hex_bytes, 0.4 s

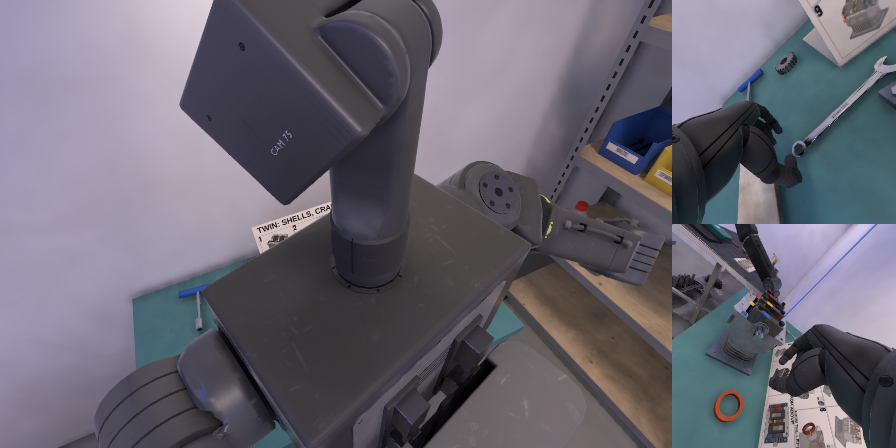R 176 735 568, -25 97 -6, -94 -25 -23, 11, tips 12 23 105, 13 56 105, 6 37 62, -8 34 55, -18 33 50. L -278 944 413, 0 100 0, 53 0 -85, 21, tips 14 -16 91, 14 -63 91, 5 -36 62, -8 -34 55, -18 -33 50. Base. Camera 976, -3 72 70, 100 4 0

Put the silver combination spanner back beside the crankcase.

800800800800800800DE6800800800800800800800800800800800800800800800816800858800800800BCF800800800800800800800800800800800800800800800800800800
